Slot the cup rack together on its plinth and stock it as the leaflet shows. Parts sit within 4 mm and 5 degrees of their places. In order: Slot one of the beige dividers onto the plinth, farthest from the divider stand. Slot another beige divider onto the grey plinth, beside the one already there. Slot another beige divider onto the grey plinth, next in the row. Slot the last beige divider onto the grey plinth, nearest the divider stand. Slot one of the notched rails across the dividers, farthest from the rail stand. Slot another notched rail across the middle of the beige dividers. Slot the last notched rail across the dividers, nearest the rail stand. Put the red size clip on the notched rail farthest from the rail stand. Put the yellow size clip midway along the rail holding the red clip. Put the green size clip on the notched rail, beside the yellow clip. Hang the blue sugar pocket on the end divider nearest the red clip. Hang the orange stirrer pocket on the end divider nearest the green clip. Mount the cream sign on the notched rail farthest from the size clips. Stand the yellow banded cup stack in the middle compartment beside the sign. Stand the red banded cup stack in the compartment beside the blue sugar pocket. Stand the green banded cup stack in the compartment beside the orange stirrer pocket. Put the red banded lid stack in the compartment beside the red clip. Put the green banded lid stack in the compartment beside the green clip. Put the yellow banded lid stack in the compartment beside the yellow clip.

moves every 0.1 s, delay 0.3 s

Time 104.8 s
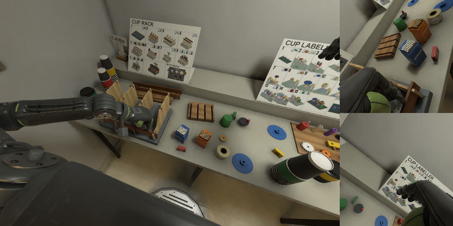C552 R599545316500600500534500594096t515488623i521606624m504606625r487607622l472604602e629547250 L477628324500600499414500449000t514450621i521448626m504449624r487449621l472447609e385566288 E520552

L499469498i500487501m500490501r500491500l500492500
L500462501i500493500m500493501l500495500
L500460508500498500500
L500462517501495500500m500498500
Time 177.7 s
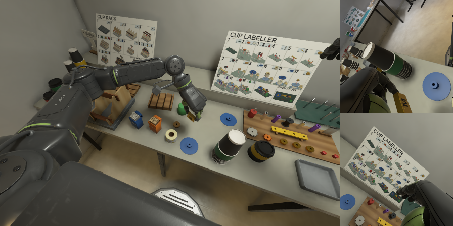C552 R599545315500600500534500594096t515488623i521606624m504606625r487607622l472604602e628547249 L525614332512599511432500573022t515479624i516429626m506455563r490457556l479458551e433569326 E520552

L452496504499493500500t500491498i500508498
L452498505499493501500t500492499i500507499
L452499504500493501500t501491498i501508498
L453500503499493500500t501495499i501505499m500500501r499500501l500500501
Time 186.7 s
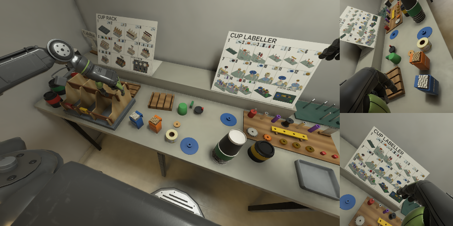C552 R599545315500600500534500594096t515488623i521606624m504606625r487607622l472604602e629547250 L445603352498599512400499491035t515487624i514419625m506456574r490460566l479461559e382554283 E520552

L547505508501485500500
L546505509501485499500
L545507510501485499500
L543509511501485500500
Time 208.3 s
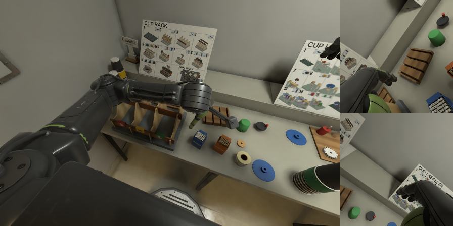C552 R599544315500600500534500594096t515488623i521606624m504606625r487607622l472604602e627547250 L533607325489599508440500420096t515509624i524399626m506397625r490460566l479461559e452577328 E520552

L513522486t500497500i500500501m500501500
L510522488i500500501
L506521491500501500500i500499500
L503519494i500500499
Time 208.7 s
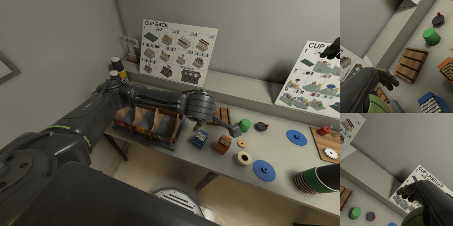C552 R599544315500600500534500594096t515488623i521606624m504606625r487607622l472604602e628547250 L535612322489599508440500420077t515500624i524408625m506408625r490460566l479461559e457580326 E520552

L501518497
L500518498
L499519499e497506497
L498519500
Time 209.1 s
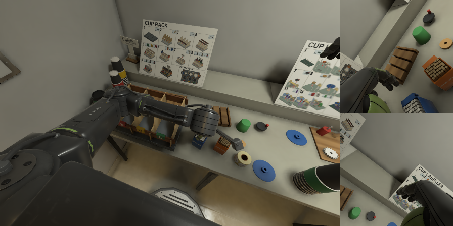C552 R599544315500600500534500594096t515488623i521606624m504606625r487607622l472604602e628547250 L540622317489599508439500421075t515498624i524408626m506408625r490460566l479461559e460586324 E520552

L499517500
L499512499
L499507499
L499503499
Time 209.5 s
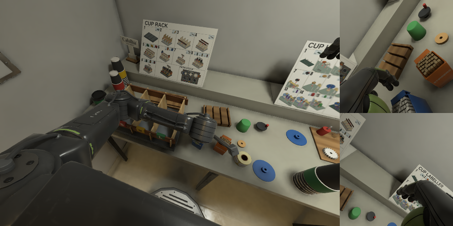C552 R599544315500600500534500594096t515488623i521606624m504606625r487607622l472604602e628547250 L540631317489599508439500421075t515498624i524408625m506408625r490460566l479461559e459589322 E520552

hold
hold
hold
Lt500495500i500506500m500505500
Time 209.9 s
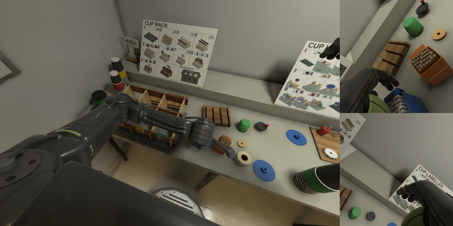C552 R599544315500600500534500594096t515488623i521606624m504606625r487607622l472604602e628547250 L540635317489599508439500421075t515498624i524408625m506408625r490460566l479461559e458591321 E520552

hold
Li500506500m500505500
Lt500496500i500506500m500505500
Lt500496500i500506500m500505500
Lt500496500i500505500m500505500
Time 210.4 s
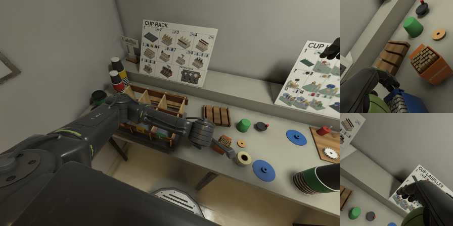C552 R599544315500600500534500594096t515488623i521606624m504606625r487607622l472604602e628547250 L540635317489599508439500421066t515494624i524413625m506413625r490460566l479461559e458591321 E520552

Lt500496500i500505500m500505500
Lt500496500i500505500m500505500
Lt500496500i500505500m500505500
Lt500496500i500504500m500505500
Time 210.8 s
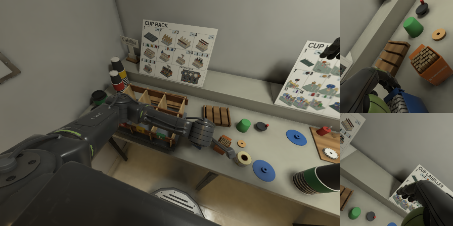C552 R599544315500600500534500594096t515488623i521606624m504606625r487607622l472604602e628547250 L540635317489599508439500421056t515490624i524420625m506418625r490460566l479461559e458591321 E520552

Lt500501500i500499500m500505500
Lt500496500i500501500m500502499
Lt501487498i499505499m500504498r500500498l500500499
Lt501478497i499510499m500508498r500500497l501500497
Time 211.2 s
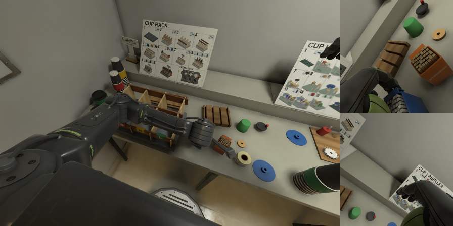C552 R599544315500600500534500594096t515488623i521606624m504606625r487607622l472604602e628547250 L540635317489599508439500421049t515488625i524424625m506424626r490460566l479461559e458591321 E520552

Lt501477496i499511498m500510497
Lt501477496i499512498m500512497r500500497l501499497
Lr500500497l500500497
Li499512498
Lr500500497l500500498
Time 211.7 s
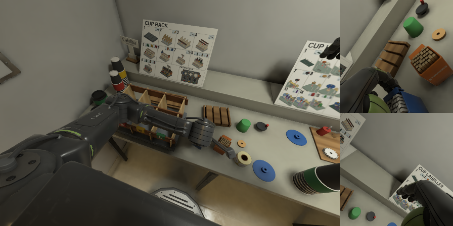C552 R599544315500600500534500594096t515488623i521606624m504606625r487607622l472604602e628547250 L540635317489599508439500421047t515486624i523424625m506424625r490460563l479461557e458591321 E520552

L499497499
L499494499r500499497l500499498
L499488499
L499480499
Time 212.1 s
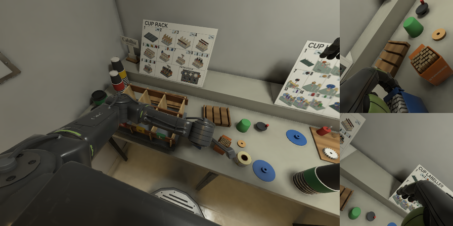C552 R599544315500600500534500594096t515488623i521606624m504606625r487607622l472604602e628547250 L540635317489599508439500421047t515486624i524424625m506424625r491460560l479461554e458591321 E520552

L498472499r499499498l500499499
L498465499e506483508
L499462500
L500461500
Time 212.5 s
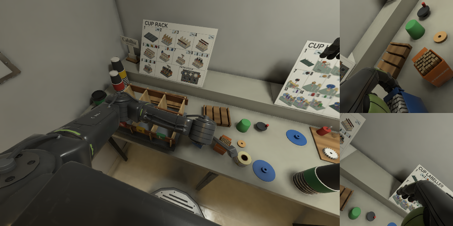C552 R599544315500600500534500594096t515488623i521606624m504606625r487607622l472604602e628547250 L540631317489599508439500421047t515486624i524424625m506424625r491459558l479460552e459590322 E520552

L499460501
L498460501e505470509
L494461503500501500500e497458512
L489464506500503500500e487457512
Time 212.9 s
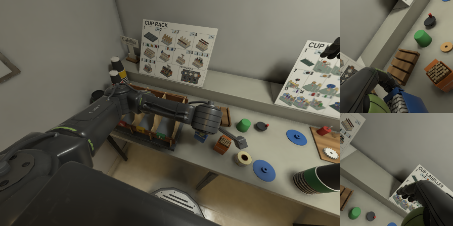C552 R599544315500600500534500594096t515488623i521606624m504606625r487607622l472604602e628547250 L540615317489599508439500421047t515486624i524424625m506424625r490458556l478459551e462582325 E520552

L481469510500506500500
L472473514500510500500
L465480518500512500500
L461490521500514500500
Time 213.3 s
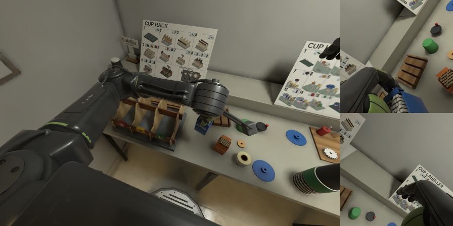C552 R599544315500600500534500594096t515488623i521606624m504606625r487607622l472604602e628547250 L538599318489599509437500422047t515486624i524425625m506424625r490458556l478459551e460567330 E520552

L459496521500515500500
L457497522500515500500
L457498522500514500500
L456498523500514500500
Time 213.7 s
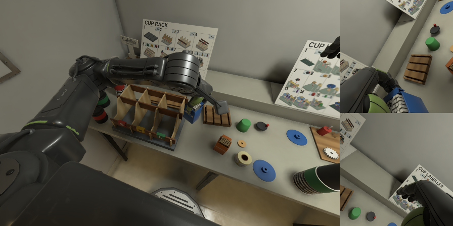C552 R599544315500600500534500594096t515488623i521606624m504606625r487607622l472604602e628547250 L525591326491599511425500434046t515486624i524425625m506425625r490458556l478459551e440563329 E520552

L456498523500515500500
L456498522500515500500
L457499522500515500500
L458499523500515500500
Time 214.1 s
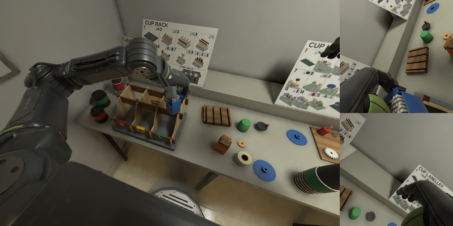C552 R599544315500600500534500594096t515488623i521606624m504606625r487607622l472604602e628547250 L507590335493599512413500451046t515486624i524425625m506425625r490458556l478459551e415563320 E520552

L458499524501515500500
L457498523501515500500
L457497522500515501500
L457498523500515501500
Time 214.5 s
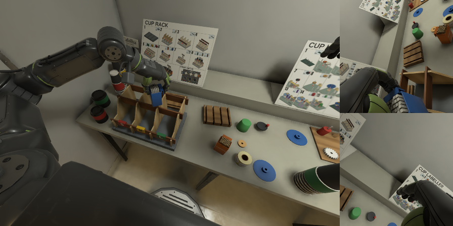C552 R599544315500600500534500594096t515488623i521606624m504606625r487607622l472604602e629547250 L488590345497599513404500472046t515486624i524425625m506425625r490458556l478459551e399562308 E520552

L458499523501515500500
L458498523501515500500
L459498522500515501500e504498505
L460497522500515501500
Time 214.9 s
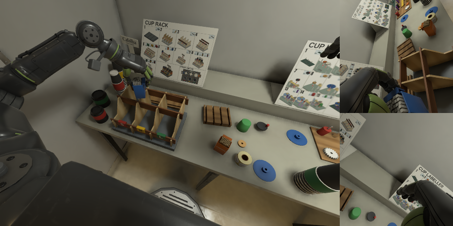C552 R599544315500600500534500594096t515488623i521606624m504606625r487607622l472604602e629547250 L470590356500599514400500493046t515486624i524425625m506425625r490458556l478459551e393561301 E520552

L462498521501514501500
L466499518501513501500
L473503513501510501500
L483509509500507501500
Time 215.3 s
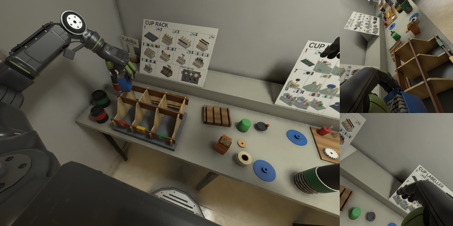C552 R599544315500600500534500594096t515488623i521606624m504606625r487607622l472604602e629547250 L454590364503599514401501512046t515486624i524425625m506425625r490458556l478459551e394560303 E520552

L491515504500504501500
L497517501
L500518499501501501500
L502519498
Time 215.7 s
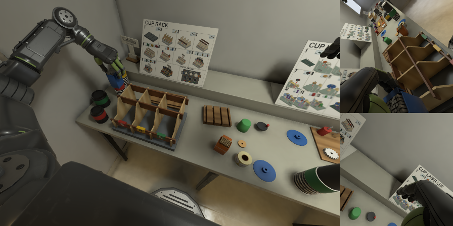C552 R599544315500600500534500594096t515488623i521606624m504606625r487607622l472604602e629547249 L440591372505599514404501529046t515486624i524425625m506425625r490458556l478459551e398561307 E520552

L502519498
L502519498
L502516498
L502510499
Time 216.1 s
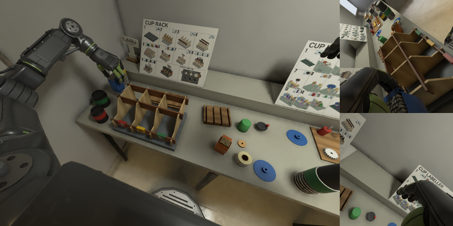C552 R599544315500600500534500594096t515488623i521606624m504606625r487607622l472604602e629547250 L439599373505599514405500532046t515486624i524425625m506425625r490458556l478459551e398563306 E520552

L502505499
hold
hold
hold
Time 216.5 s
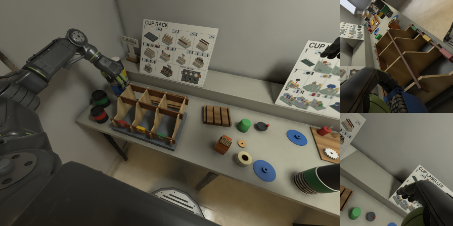C552 R599544315500600500534500594096t515488623i521606624m504606625r487607622l472604602e629547250 L440607373505599514405500532046t515486624i524425625m506425625r490458556l478459551e398566306 E520552

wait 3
L501498498
hold
L501498499
hold
hold
L502499497
L504500496
L506500495
